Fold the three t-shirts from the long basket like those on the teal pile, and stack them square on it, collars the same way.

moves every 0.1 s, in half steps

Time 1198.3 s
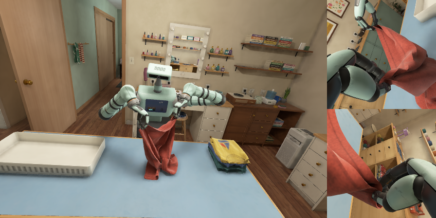C524 R480602418501593462589482458000t514539601i518549604m503546603e417614470 L536600452500597474564520574000t512461602i517453605m504455604e614582508

R491444527498508495500 L525450502494498500500
R497450529498508495500 L523452501492498499500
R500454532495508496500 L521452502490498498500
R502452533493508495500 L521452502492498499500
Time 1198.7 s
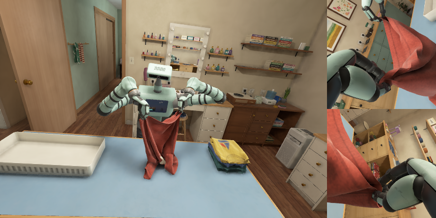C524 R480591424502591459585477453000t514539601i518549604m503546603e415607470 L541590452501595468563524574000t512461602i517453605m504455604e616579512

R502452533495508496500 L521454502491498501500
R502454533495508496500 L518454503489500500500
R502454533495508496500e502476501 L519454501489500500500
R501454535495508496500 L519454501491498501500
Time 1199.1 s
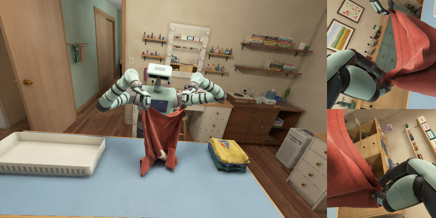C524 R481581431502589455581472449000t514539601i518549604m503546603e414600471 L546580452501592462563529572000t512461602i517453605m504455604e617578515

R502452533493508495500 L519454501492498499500
R500452532493508495500 L519452501492498499500
R500452532496508494500 L519452501489498500500
R502454533496508494500 L516452502489498500500
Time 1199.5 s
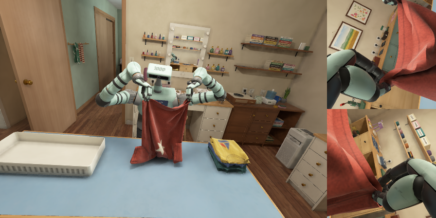C524 R482571438503587452577467445000t514539601i518549604m503546603e413592473 L550569451502589455562534571000t512461602i517453605m504455603e617576517

R504454534493508495500 L518454503492498499500
R502452533493506495500 L513454505492498499500
R501450530495504496500 L510452508489498500500
R501450530493506497500e510470506 L507450509489498500500
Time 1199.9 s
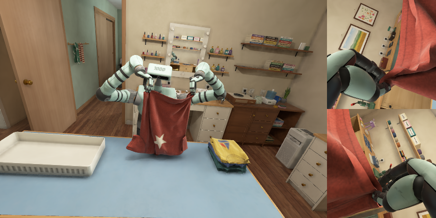C524 R482561444503585447573462443000t514539601i518549604m503546603e413583475 L554559452502586449561539569000t512461602i517453605m504455603e617574518

R500452532493506495500 L505448509489498500500
R500452532493506495500 L504450510491498501500
R501452530493506497500 L504454510491498501500
R499450530493506495500 L507450509489498500500
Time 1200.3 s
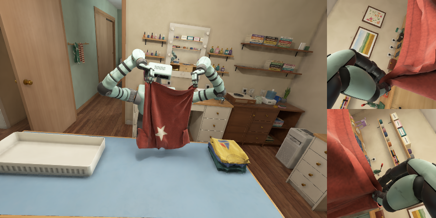C524 R483551451503582443569457442000t514539601i518549604m503546603e415575478 L555548453503582443560544567000t512461602i517453605m504455603e615570519

R500454528495504496500 L507454509491498501500
R500470522496502499500 L503472508
L500488504
L499496502498500499500
